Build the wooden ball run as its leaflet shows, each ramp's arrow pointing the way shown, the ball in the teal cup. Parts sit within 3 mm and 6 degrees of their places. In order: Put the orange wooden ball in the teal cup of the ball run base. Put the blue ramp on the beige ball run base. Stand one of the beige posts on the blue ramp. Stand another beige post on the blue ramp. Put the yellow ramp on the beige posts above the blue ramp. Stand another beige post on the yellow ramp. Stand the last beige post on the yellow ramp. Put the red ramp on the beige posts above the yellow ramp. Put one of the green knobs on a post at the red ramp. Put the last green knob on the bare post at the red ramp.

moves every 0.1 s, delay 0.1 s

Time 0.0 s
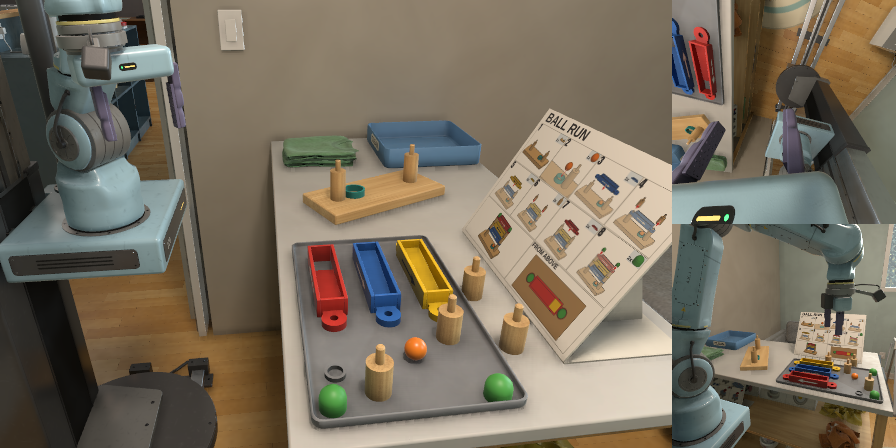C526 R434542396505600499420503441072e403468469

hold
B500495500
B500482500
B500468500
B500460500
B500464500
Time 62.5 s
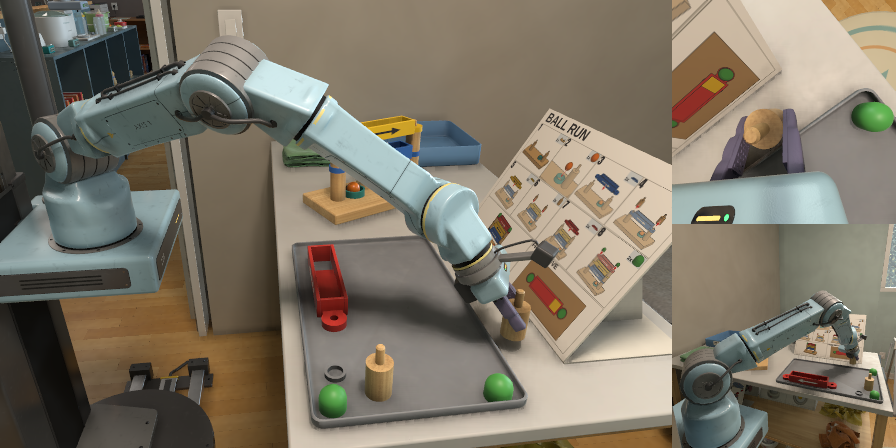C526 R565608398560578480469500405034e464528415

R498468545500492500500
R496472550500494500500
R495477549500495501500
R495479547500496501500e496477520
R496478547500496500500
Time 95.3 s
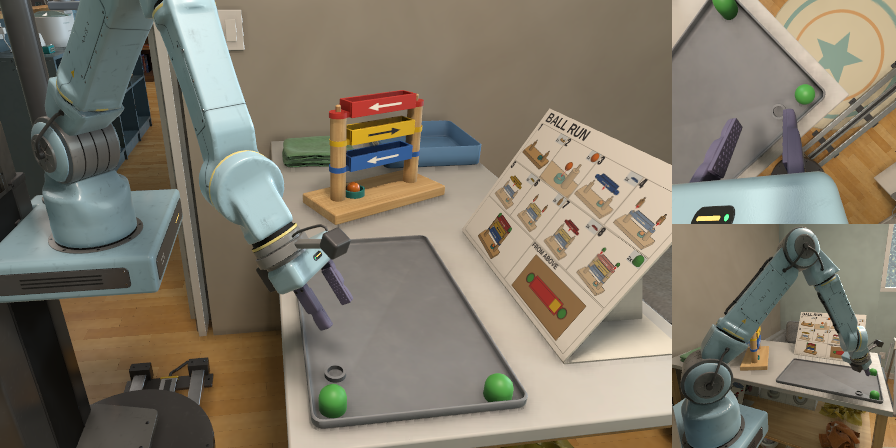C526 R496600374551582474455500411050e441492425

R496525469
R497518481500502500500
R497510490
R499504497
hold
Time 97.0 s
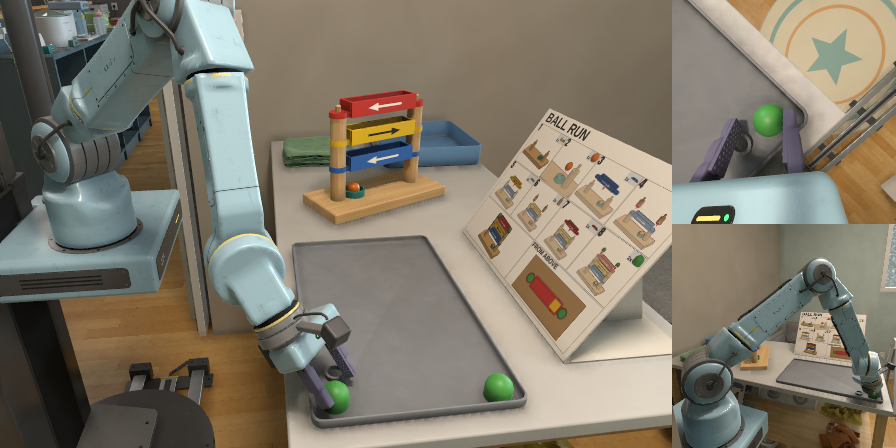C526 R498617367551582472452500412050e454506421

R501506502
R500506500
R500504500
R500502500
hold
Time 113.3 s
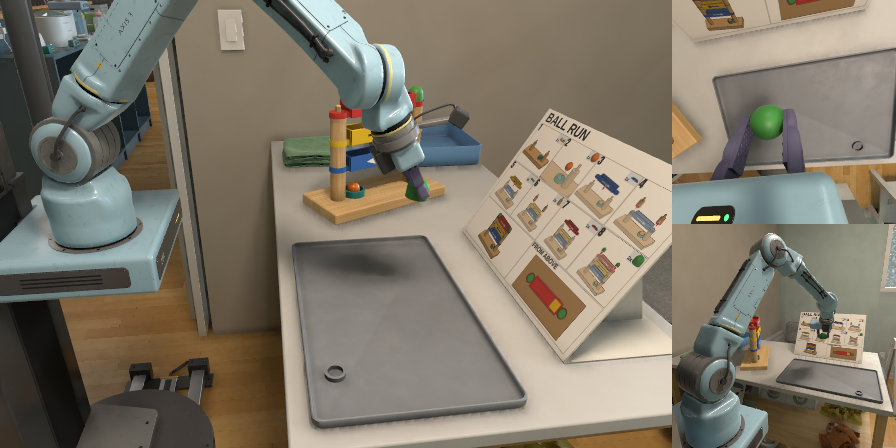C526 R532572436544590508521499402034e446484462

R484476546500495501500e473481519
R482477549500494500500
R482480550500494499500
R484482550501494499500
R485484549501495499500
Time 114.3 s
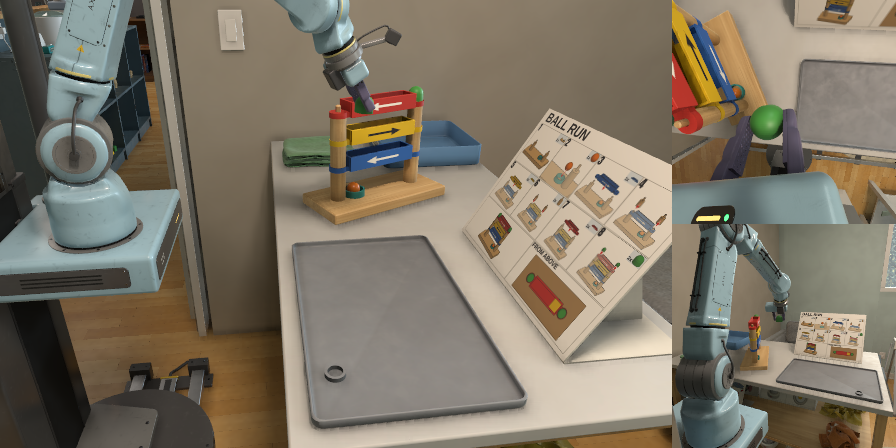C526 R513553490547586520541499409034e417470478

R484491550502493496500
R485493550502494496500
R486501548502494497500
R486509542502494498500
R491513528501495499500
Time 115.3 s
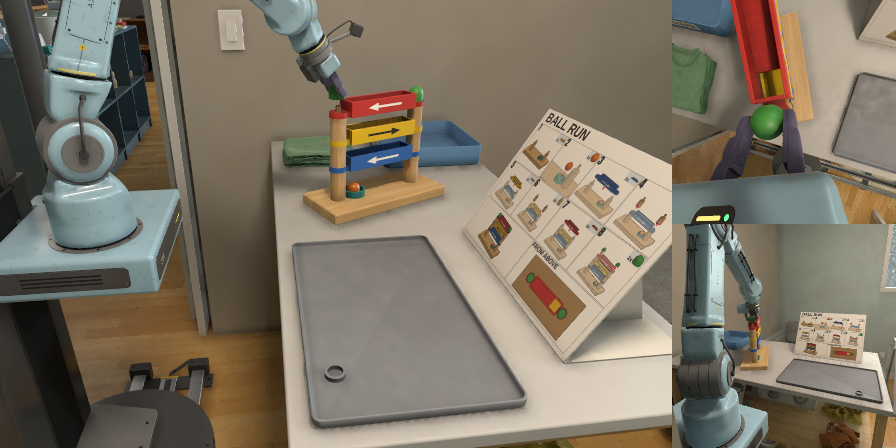C526 R503555520549582531554500416034e413469483

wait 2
R501502500
R501504499
R501506499
R500505500
R500505501
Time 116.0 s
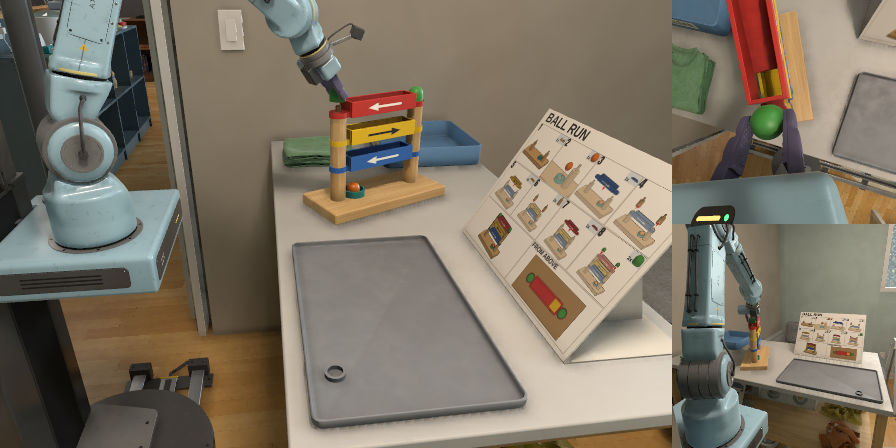C526 R504557520548582531554500416034e414470483

R501504501
R501504501
R501505501
R500505501
R500505500
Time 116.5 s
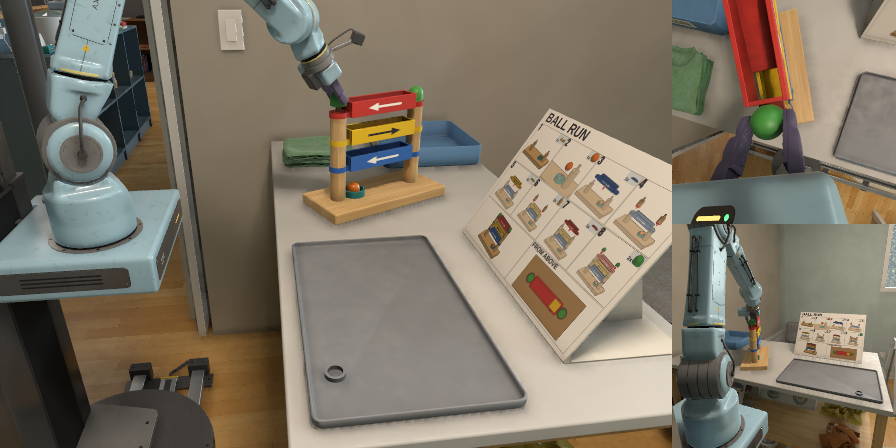C526 R504559520549582531554500416034e416470484

R501505500
R502505499
R501504500
R500504501
hold
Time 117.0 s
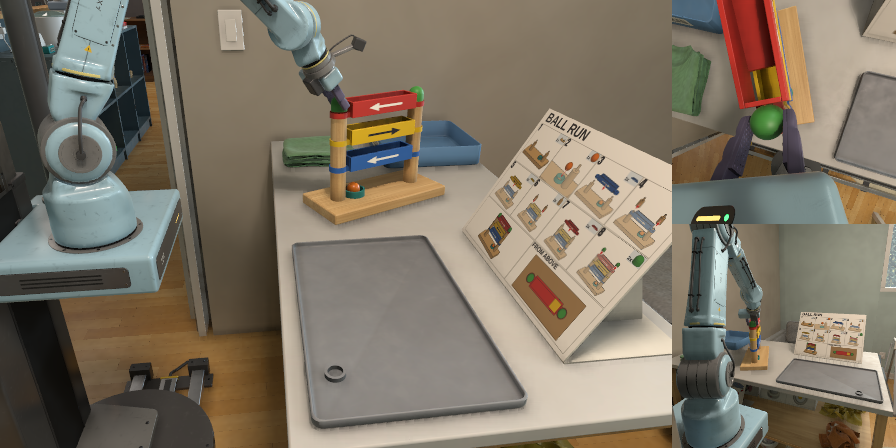C526 R504562521548582531554500416034e418471484

hold
R501501500500500500515
R501501500500500500511
hold
hold
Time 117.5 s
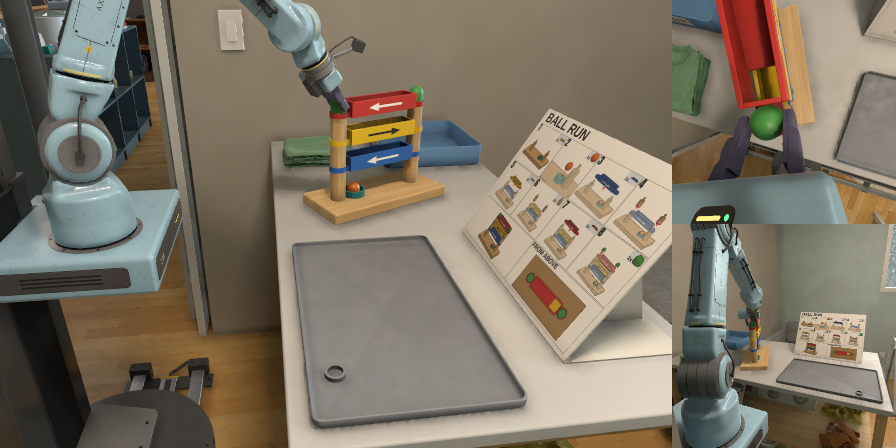C526 R504563521548582531554500416045e418471484

R499499499
R498490498
R496479495500500500527
R486470491
R475467487
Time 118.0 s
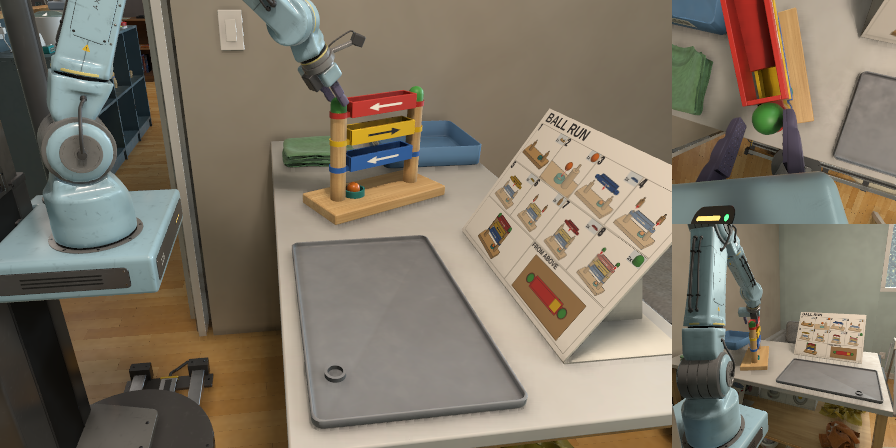C526 R503556519549582531554500416048e411469482

R468468485
R468474485
R475482489
R482489493
R491495497
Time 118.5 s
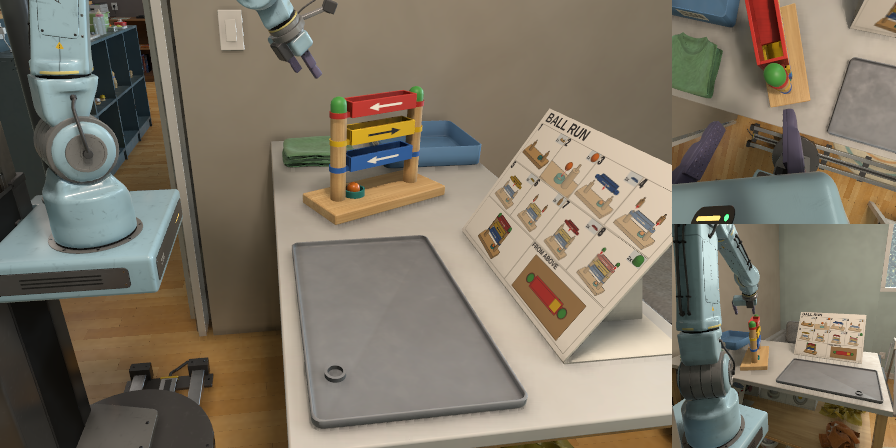C526 R488542512549582531554500416072e394464470

R497498499
hold
hold
hold
hold
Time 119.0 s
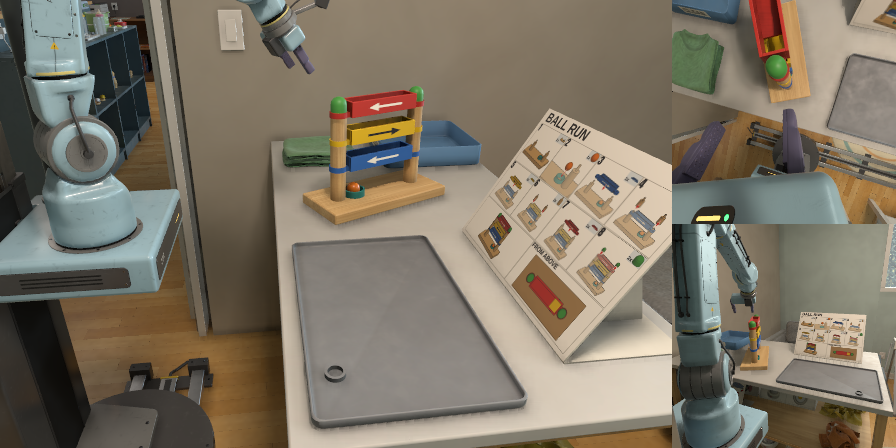C526 R486541512548582531554500416072e393464470

hold
hold
hold
hold
hold
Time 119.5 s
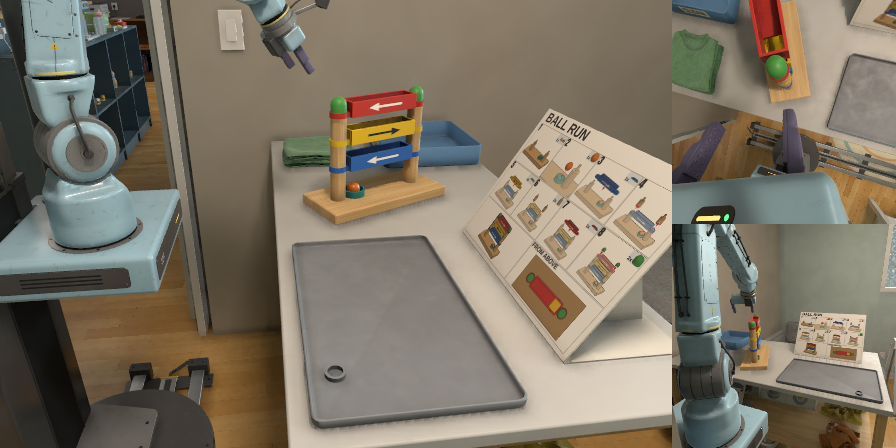C526 R486541512548582531554500416072e393464470

done
